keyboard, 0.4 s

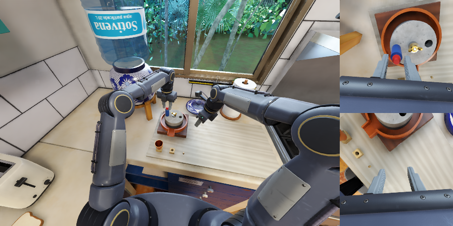R 163 493 426, -19 97 18, 68 0 73, 45. L -18 512 568, 0 100 0, 90 0 -43, 32. Base. Camera 695, 0 71 71, 100 0 0

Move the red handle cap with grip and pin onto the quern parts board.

L> f2 w2 x8
